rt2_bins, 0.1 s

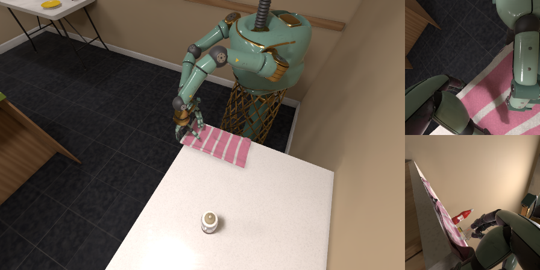R 385 159 20, 12 75 -65, -17 66 73, 71, tips 13 -2 104, 18 81 105, 3 81 105. L 437 222 17, -42 50 -76, -65 43 63, 76, tips 12 5 104, 18 -84 105, 4 -83 105. Camera 539 676 714, -19 -54 -82, -94 33 0

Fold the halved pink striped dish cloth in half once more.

0 128 128 133 128 128 128 31 128 128 128 128 128 128 128 128 128 128 128 132 128 128 128 16 128 128 128 128 128 128 128 128 128
